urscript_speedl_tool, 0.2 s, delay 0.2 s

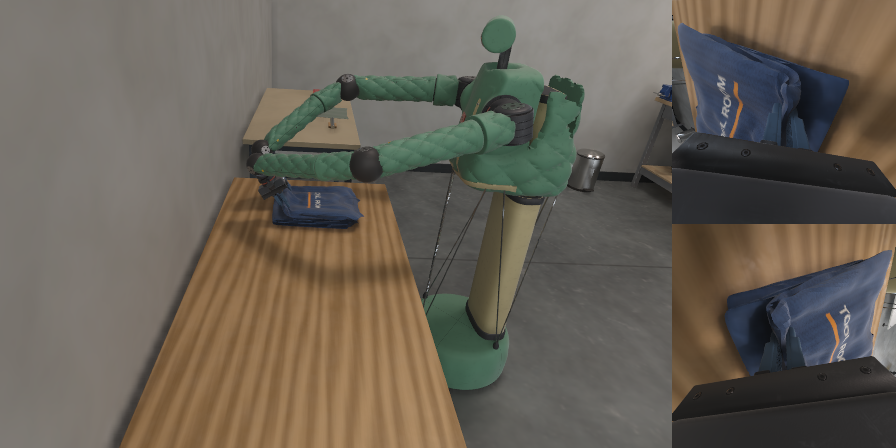R -162 838 1857, 53 85 3, 85 -53 4, 8. L -154 838 1694, 53 85 3, -84 53 -4, 8. Base. Camera 910, 3 47 88, 100 -6 0

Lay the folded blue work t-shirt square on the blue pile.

speedl(in_tool([0.000, -0.023, -0.014, -0.10, 0.02, 0.01]), a=5) # right
rq_move(243) # right
speedl(in_tool([0.000, 0.024, -0.018, 0.08, 0.02, -0.01]), a=5) # left
rq_move(244) # left
set_base([0.000, 0.000, 0.00])
